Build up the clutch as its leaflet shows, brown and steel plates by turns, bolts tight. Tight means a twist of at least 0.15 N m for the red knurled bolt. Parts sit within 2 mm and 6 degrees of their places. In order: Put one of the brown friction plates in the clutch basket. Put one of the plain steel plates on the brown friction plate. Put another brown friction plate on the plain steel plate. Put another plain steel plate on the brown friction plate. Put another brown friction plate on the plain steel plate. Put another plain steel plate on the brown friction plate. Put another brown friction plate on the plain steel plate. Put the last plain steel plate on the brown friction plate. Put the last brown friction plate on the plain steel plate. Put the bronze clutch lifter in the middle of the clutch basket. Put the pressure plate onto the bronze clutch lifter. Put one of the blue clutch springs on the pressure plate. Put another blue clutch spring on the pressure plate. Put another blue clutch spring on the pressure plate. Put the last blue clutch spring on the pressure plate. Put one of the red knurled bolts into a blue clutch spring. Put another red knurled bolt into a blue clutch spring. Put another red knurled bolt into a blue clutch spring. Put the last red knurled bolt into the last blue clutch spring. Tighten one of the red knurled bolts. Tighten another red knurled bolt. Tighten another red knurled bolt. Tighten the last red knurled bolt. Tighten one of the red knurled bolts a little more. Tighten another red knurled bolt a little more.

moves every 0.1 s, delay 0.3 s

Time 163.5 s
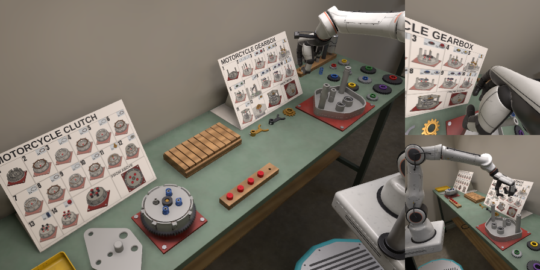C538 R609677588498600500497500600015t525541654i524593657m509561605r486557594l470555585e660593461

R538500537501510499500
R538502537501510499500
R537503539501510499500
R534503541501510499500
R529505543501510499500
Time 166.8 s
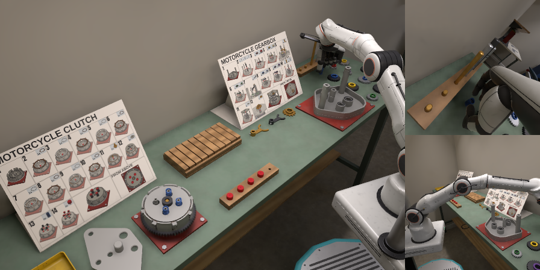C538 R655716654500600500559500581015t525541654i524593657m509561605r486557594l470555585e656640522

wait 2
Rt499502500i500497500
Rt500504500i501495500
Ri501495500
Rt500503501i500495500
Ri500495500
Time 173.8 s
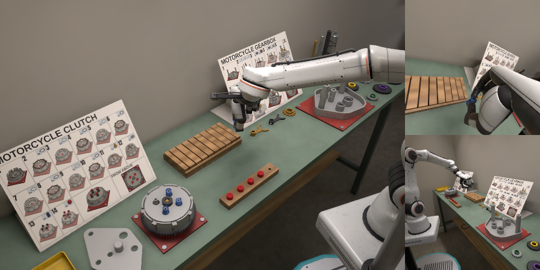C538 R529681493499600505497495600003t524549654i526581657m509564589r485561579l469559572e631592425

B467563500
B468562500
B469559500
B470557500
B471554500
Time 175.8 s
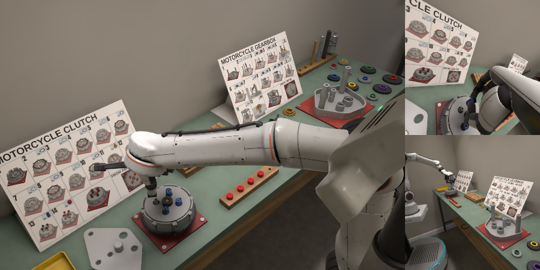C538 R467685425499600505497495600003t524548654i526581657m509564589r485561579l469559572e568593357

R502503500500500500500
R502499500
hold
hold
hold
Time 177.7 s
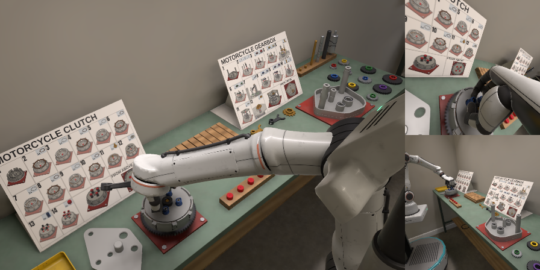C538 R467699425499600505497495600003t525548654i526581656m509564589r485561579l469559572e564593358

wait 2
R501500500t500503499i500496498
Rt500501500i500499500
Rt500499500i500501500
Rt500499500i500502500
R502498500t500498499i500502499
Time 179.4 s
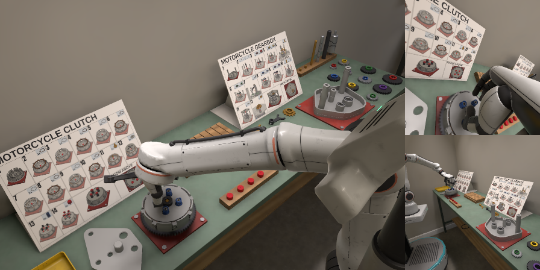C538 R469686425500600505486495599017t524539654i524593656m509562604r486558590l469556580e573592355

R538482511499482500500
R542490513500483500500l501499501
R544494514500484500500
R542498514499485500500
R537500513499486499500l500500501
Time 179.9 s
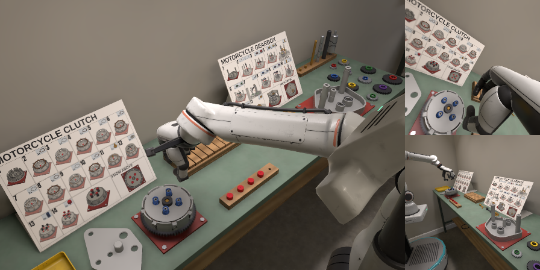C538 R484668429499600503453497588017t524540654i524594656m509562605r486557594l470556584e592591346

R535502513500486499500
R533507512500485499500
R532514512500485499500
R527523510499484499500
R522533507499483499500
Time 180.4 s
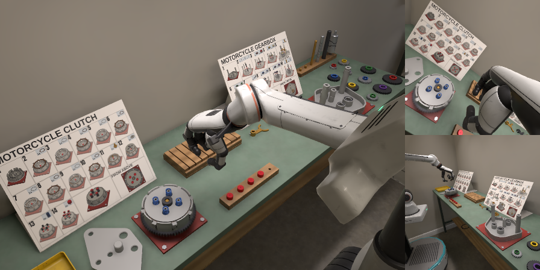C538 R507668436498600502427497569017t524540654i524594656m509562605r486557594l470555585e597594333

R517541505500482499500
R514547505500481499500
R512551505499481499500
R509552506499482499500
R507548505500484499500
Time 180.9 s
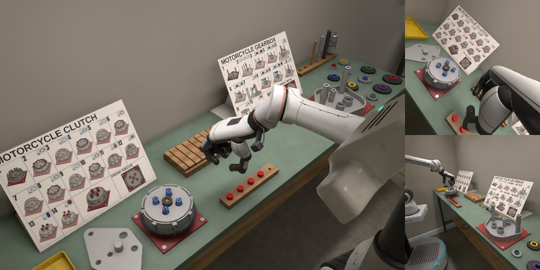C538 R518682440499600501411498545017t524540654i524594656m509562605r486557594l469555585e590592337

R505540502500489500500
R503531499500494500500
R502523499
R501514500
R501505500501500500500
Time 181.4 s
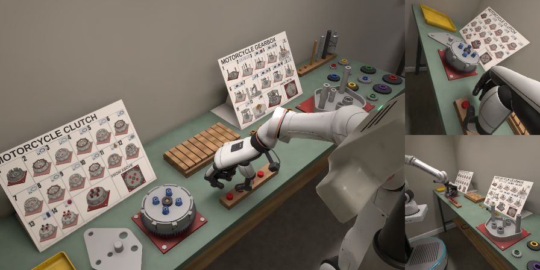C538 R523710442500600499401500515017t524540654i524594656m509562605r486557594l469555585e582591359

hold
R500499499
R500500499
hold
hold
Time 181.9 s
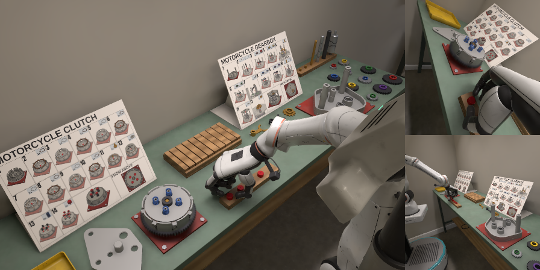C538 R523715442500600500401500514017t524540654i524594656m509562605r486557594l469555585e581591361

hold
Rt500503500i500497500
Rt500505500i500495500
hold
Ri500495500
Rt500501500i500495500
Rt500501500i500495500
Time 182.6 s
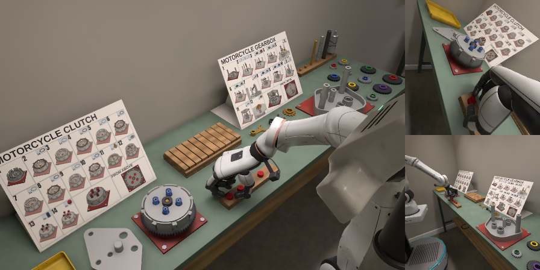C538 R523715442500600500401500514011t524544654i525590656m509562605r486557594l469555585e581591361

Rt500503500i500495500
Rt501500500i500499499
Rt501503499i501497498m500500498r500500497l501500498
Rt501505497i501494496m500499495r500500496l501501496
R501498500t500506497r500500496
R500487500t500507497i501493497m500500495r500500496l501501496
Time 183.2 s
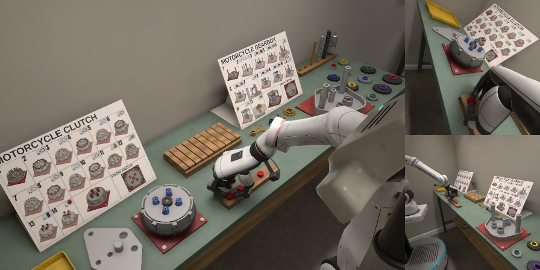C538 R523715442500600500401500514008t524545655i525585657m509562605r486557594l470555585e581591361

R496476499t500507498i501493498m500500495r500500496l501501497
R482472496m500500496r500501496l501501497
R467474492m500500496r500501496l500501497
R457476490m500500496r500501496l500501497
R454477489m500500496r500501496l500501497
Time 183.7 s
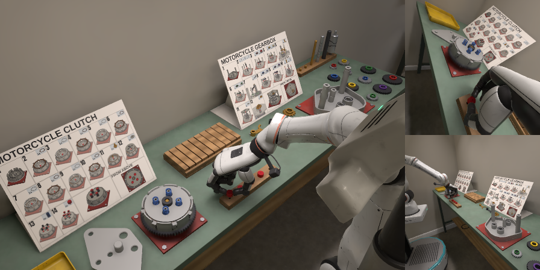C538 R522710442500600501401500514005t524546654i525584656m509561598r486557588l470557579e582591358

R453478490m500501496r500501497l500501497
R453478490
R453478490500500501500m500502498r499502498l500501498
R454480491
R461487493
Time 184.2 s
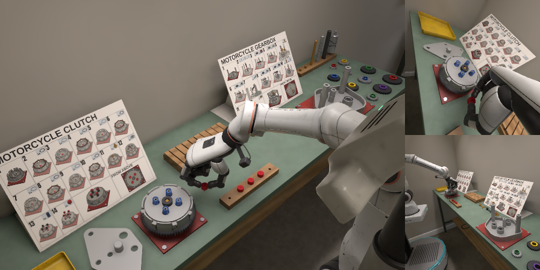C538 R497696437501600500401501514006t524546654i525584657m510562590r486558581l469559574e580591357

R471496495r500502499
R485502497500500501500
R495504499
R501503500
hold
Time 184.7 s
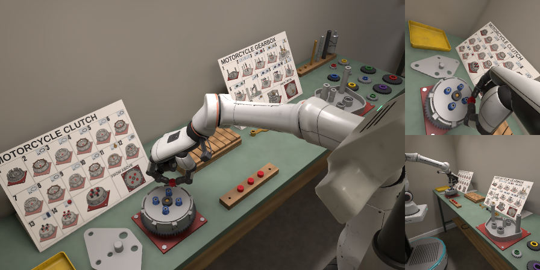C538 R477690433502600500401502514006t524546654i525584657m509564589r486561579l469560572e575592361

hold
hold
R501500500500500501500
R500500500499500501500
R500500500499500501500
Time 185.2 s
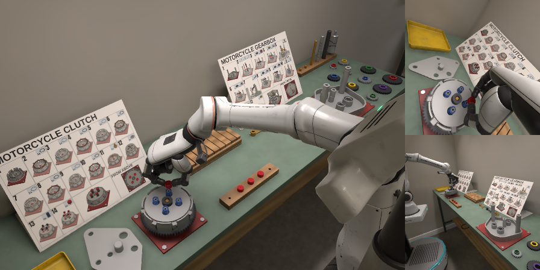C538 R476691433501600500401501514006t524546654i525584657m509564589r486561579l469560572e575592361

hold
hold
hold
R501505500
R501510500
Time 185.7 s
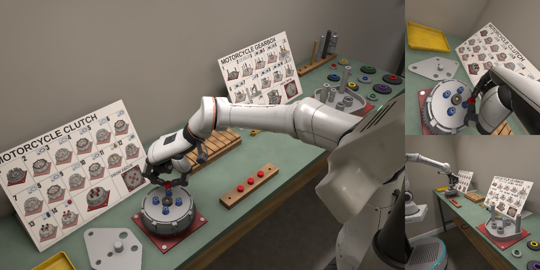C538 R476691433500600499401500514006t524546654i525584657m509564589r486561579l469560572e575592362

R501509500
R501504500
hold
hold
R501501500500500499500t501503499i501497499
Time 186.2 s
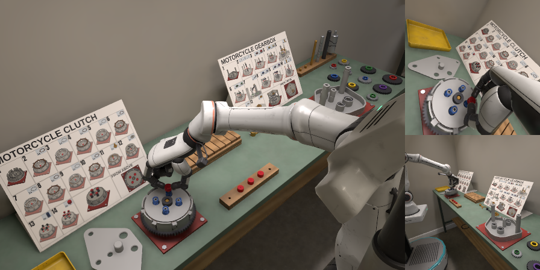C538 R475695433500600499401500514006t524546654i525584656m509564589r486561579l469560572e574592363

Rt500500501i500499500
R501501499t500499500i500501500
R501500499t500499500i500502500
R501499499t500498500i500502500
R501497500t500497500i499503500
R500492500t500493500i499507500m500499506r500498505l501498504
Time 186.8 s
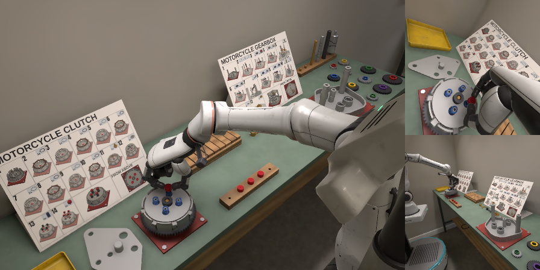C538 R475695433501600499401501514009t524545654i525585656m509564589r486561579l469560572e574592363

R502488501t500496500m500499508l500498504
R512484504t500499500m499500508r500497509l501497508
R525483508m499500508r500499506l500499505
R539488512m500499507r500500505l500500504
R548496515m500499506r500500503l500500502
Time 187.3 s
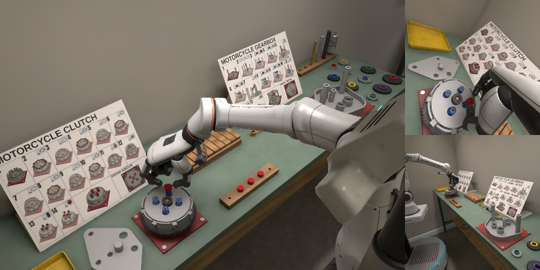C538 R477690434501600499401501514018t524539654i524593656m509563597r486559586l469557577e575592361

R552503515500500500500m500500503r500500503l501500502
R551509513l501500502
R548515511r500499502l501500502
R545522511l500499502
R544526513l500499501
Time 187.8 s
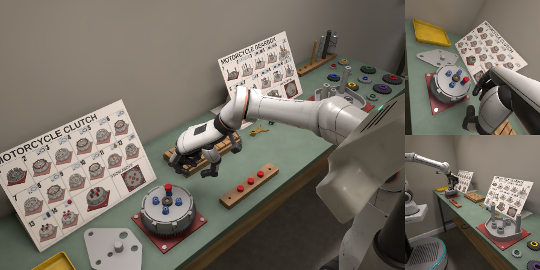C538 R501689441499600500401499514017t524540654i524593657m509562605r486558592l469557583e582591355

R543529514
R541531513
R538531511500500499500
R527528508
R514524504
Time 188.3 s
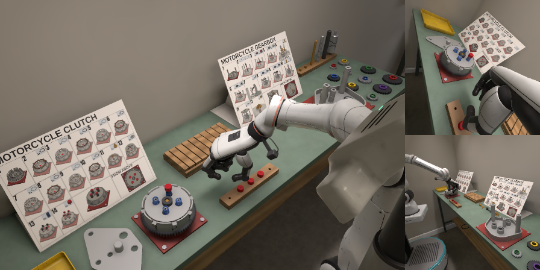C538 R524703448499600500401499514017t524540654i525593657m509562605r486557594l469556584e582591360

R506519501
R502513500
R501507500
R500502500
hold
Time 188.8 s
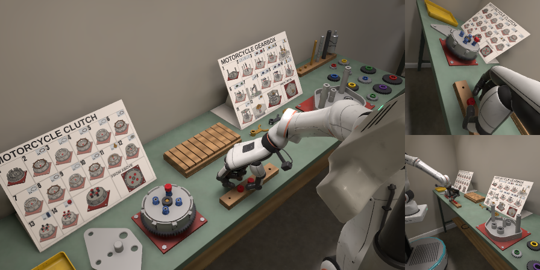C538 R532714450500600499401500514017t524540654i525593657m509562605r486557594l469556584e582592366

hold
hold
Ri499501500
R500500499
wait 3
Rt500505500i500496500
hold
Ri500495500
Ri500495500
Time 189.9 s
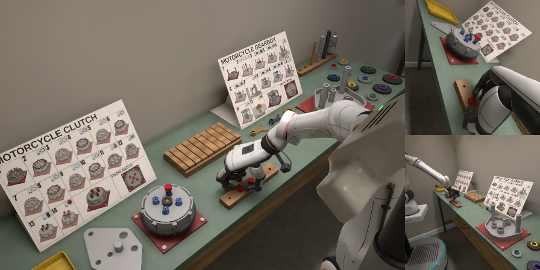C538 R532716450500600500401500514015t524541654i524593656m509562605r486557594l469556584e581592367

Rt500501500
Rt500502500i500495500
Rt500498500i501495500
Rt500497500i501495500
Rt500502499i500499499l501500500
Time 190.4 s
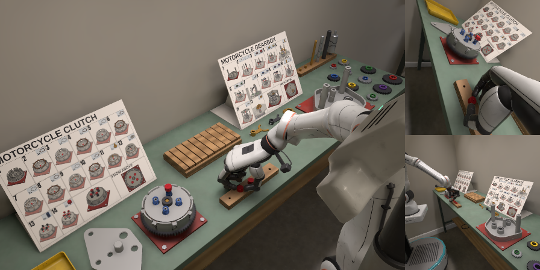C538 R532716450500600500401500514008t524545654i525586656m509562605r486557594l469556584e581592367

Rt501507498i500498498m500500496r500500496l501500497
Rt501510497i500496497l501501496
Rt501507498m500500495r500500496
Rt500507498i501493497m500500495r500500496l501501496
R500493500r500500496
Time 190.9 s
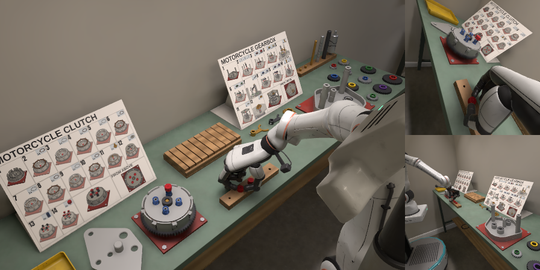C538 R532716450500600500401500514006t525546654i525584656m509562603r486557591l470556582e581592367

R500481500m500500496r500501496l500501497
R491471494t501507498m500500496r500501496l500501497
R477468486
R466468479m500500496r499501496l500501497
R462467478
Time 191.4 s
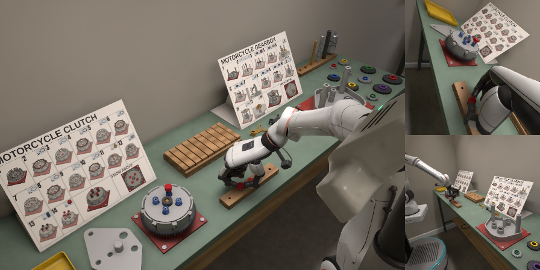C538 R531709450500600500401500514005t524547654i525584656m509562595r486558584l470558576e582592363

R461468477m500501497r499502498l500501498
R461471477
R460475475m500502498r500502499
R458481472
R456487471
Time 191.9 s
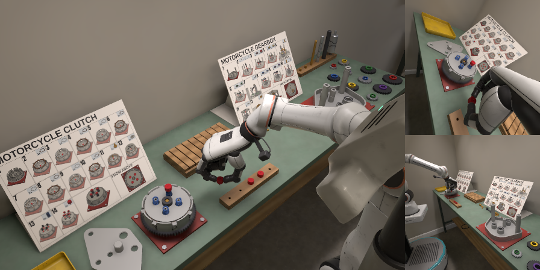C538 R510692438501600500401501514006t524547654i525584656m509563590r486559580l469559573e584591351

R457495472
R457499473
R458500474
R465503478500499501500
R476509485
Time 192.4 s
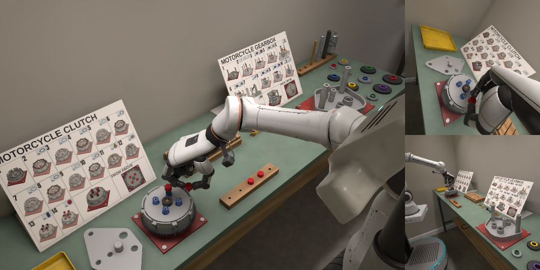C538 R486687423502600500401502514007t524547654i525584656m509564589r486560580l469559573e585591350

R487510492
R496507498
R501504500
hold
hold
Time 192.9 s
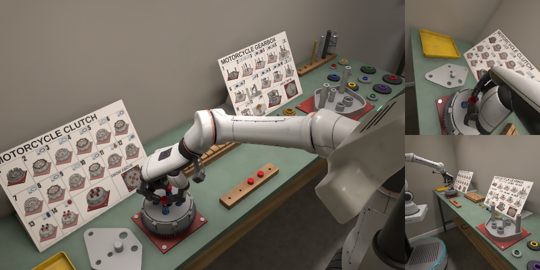C538 R474690416502600500401502513007t524547654i525584656m509564589r486560580l469559573e582591353

hold
hold
hold
R502499501
hold
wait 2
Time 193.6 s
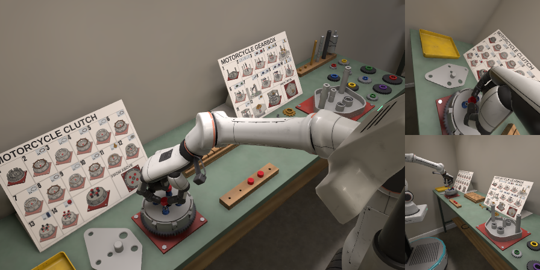C538 R474691416501600500401501513007t524547654i525584656m509564589r486560580l469559573e582591353

R500503499499501499500
R500507499499501498500
R500509499
R501508499
R502505499
hold
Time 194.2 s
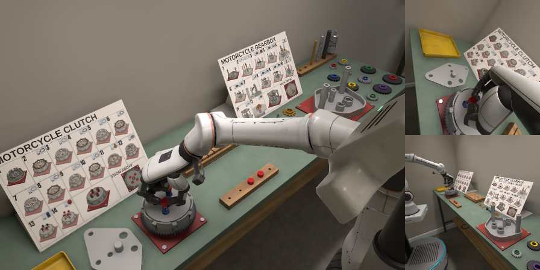C538 R474693416503600499401503514007t524547654i525584656m509564589r486560580l469559573e580591354

hold
R501499500
hold
Rt501504499i501497499
R501500500t499500500i500499500
R500500500t500499500i500501500
Rt500498500i500502500
Rt500498500i499503500
R501499500t500498500i499503500
R501496500t500494500i499506500m500498506r500499502l501498503
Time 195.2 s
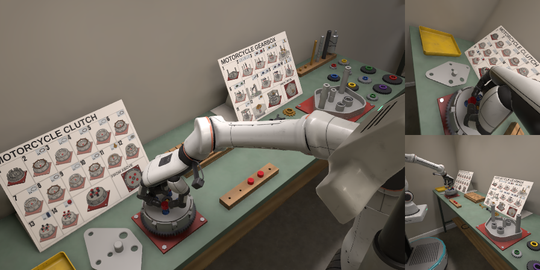C538 R474695416503600499401503514010t524544655i525586656m509564589r486560580l469559573e580591355

R501491500t500495500m500497510r500497509l501496505
R503483502500502500500t500498500m500497511l501498508
R508475505500506500500i500502500m500500509r500499504l500500505
R514470509500510500500i500501500m500501506r500500503l500500502
R520468512500515500500r500500503l500500502
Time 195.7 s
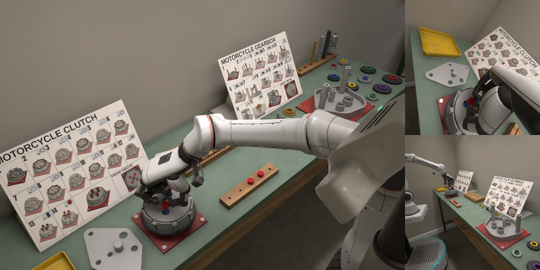C538 R475691416503600499401503515017t524539655i524592656m509561599r486558588l470556578e581591354

R525474514500518500500m500500502l500500502
R529485515500519500500r500500503l500500502
R531497518501519499500r500500503l501500502
R532505521501519499500
R533512522501518499500l501499501
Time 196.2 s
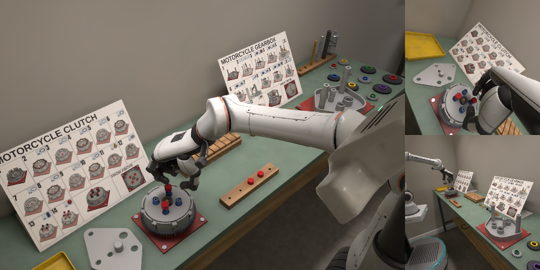C538 R485678423501600498409502542017t524540655i524594656m509562605r486557592l469556583e591591345

R534518523501518499500
R535521523501519499500
R536522523501519499500
R536521522501519499500
R536522521501519499500
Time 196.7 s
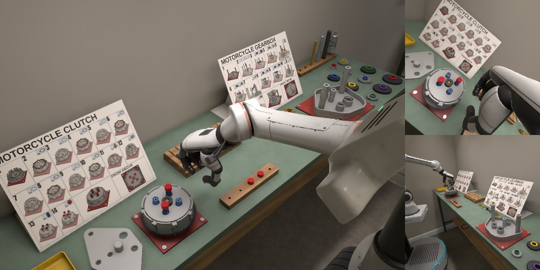C538 R501684433500600498427502568017t524540655i524594656m509562605r486557594l470555584e594592340

R536522521502519499500
R535521520502519499500
R535522519501519498500
R535523519501519498500
R533522519502518499500
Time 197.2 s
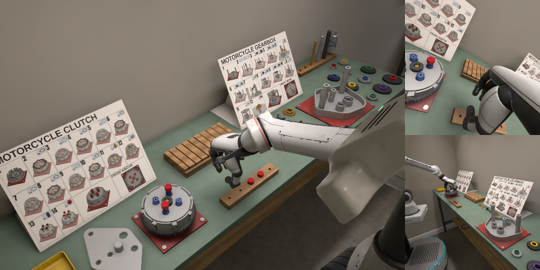C538 R522696446499600499459501591017t524540655i524594656m509562605r486557594l470555584e592592338

R532520520502518499500
R528520517501516498500
R520522510501511498500
R512521504501506499500
R506517501501502499500
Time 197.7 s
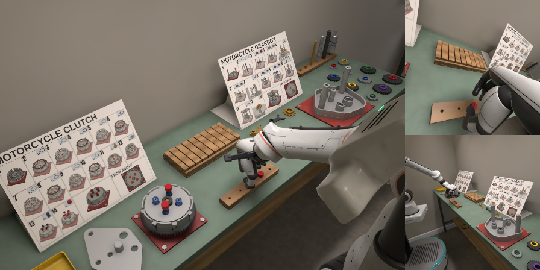C538 R539707457498600499491501600017t524540655i524594656m509562605r486557594l470555584e588591344

R503511500
R501505500
hold
hold
hold
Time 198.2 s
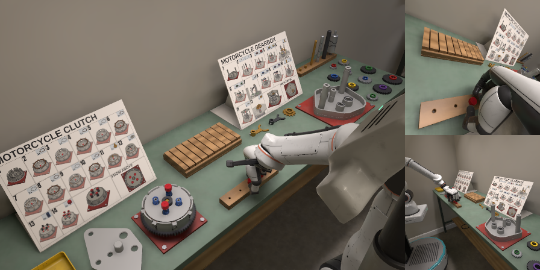C538 R542715458499600500496500600017t524540655i524594656m509562605r486557594l470555584e585591349

R502500500
R503501501
hold
hold
hold
hold
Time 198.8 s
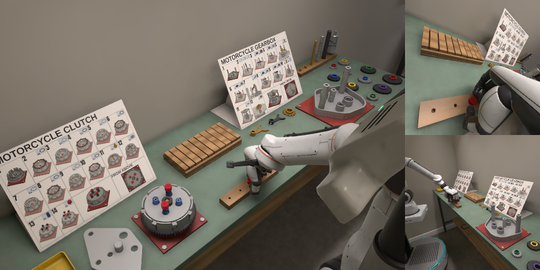C538 R542716458500600500496500600017t524540655i524593656m509562605r486557594l470555584e585591349

hold
R500501499
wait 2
R500500500
Ri499500501
Rt500503500i500498501
Rt500505500i500496501
Ri500495500
Rt500503500i500495500
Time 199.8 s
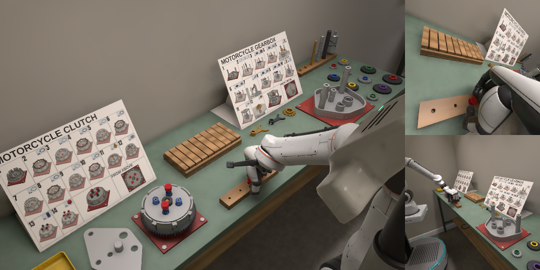C538 R542716458500600500496500600017t524540655i524593656m509562605r486557594l470555584e585591349

Ri501494500
Rt500502500
Rt500498500i501494500
Ri501493499
hold
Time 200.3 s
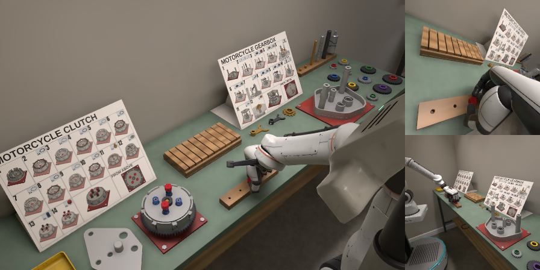C538 R542715459500600500496500600009t524545655i525589658m509562605r486557594l470555584e585591349

Ri501493499
Rt500503499i500499499
Rt501506498i501496498m500500498r500500497l500501498
Rt501508497i501494496m500499495r500500496l501500496
Ri501493497r500500496l501501496
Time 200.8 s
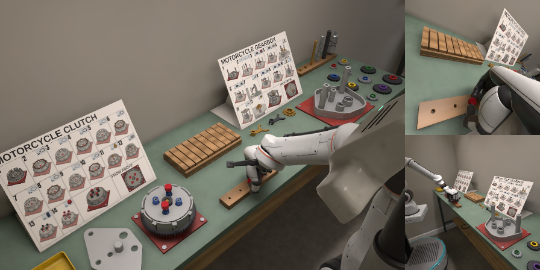C538 R542715459500600500496500600008t524543655i526583657m509562605r486557594l470555584e585591349

Rt501507498i501492497m500500495r500500496l501501496
Rm500500495r500500496l501501496
Ri501493497m500500496r500501496l500501497
Rm500500496r500501496l500501497
Rm500500496r499501496l500501497
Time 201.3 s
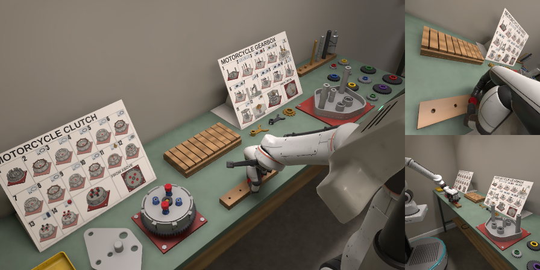C538 R542716458500600500496500600006t524545654i526583656m509561598r486557587l470557578e585591349

R501498499m500500496r499501496l500501497
R501489499m500501497r499501497l500501497
R498478498
R483474492m500502498r500502498l500501499
R467477485
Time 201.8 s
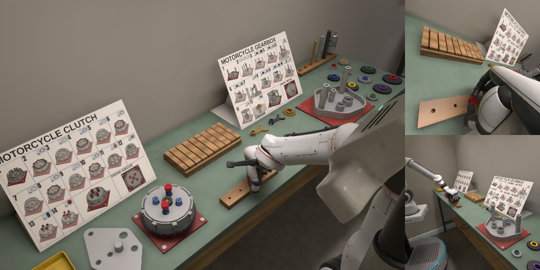C538 R542714458500600500496500600006t524546655i525583656m509561591r486559581l469559573e586591348

R458480480
R454480479
R453481479
R453481480
R454480481
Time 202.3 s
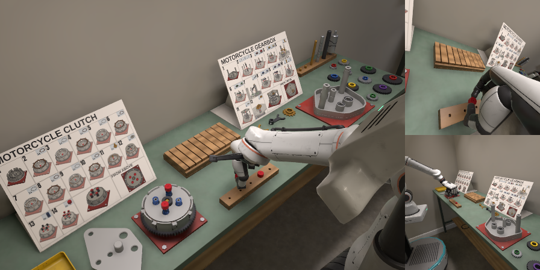C538 R528703452500600501497499600007t524546655i525583656m509563589r486560580l469560572e589591344

R453478480
R455478479
R456480478
R454482478
R452484478
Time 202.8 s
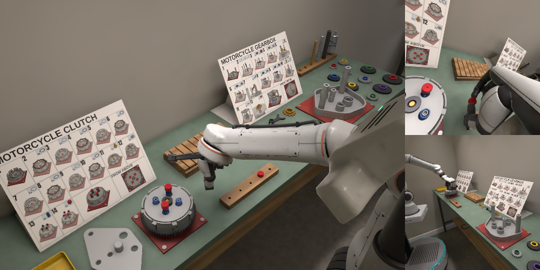C538 R501691440500600501497499600007t524546655i525583656m509563589r486560580l469560572e586591350

R451490477
R453499479
R461510483
R472517487
R487515494
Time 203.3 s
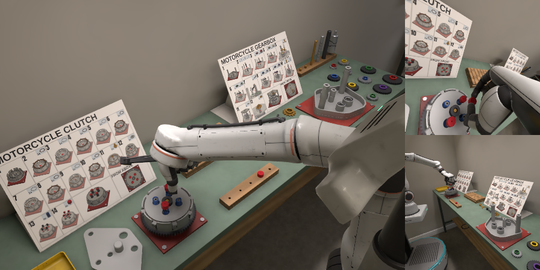C538 R475685428501600501497499600007t524546655i525583656m509563589r486560580l469560572e573592356

R497509499
R501504500
R501501500
R501499500500500500500
R501499500
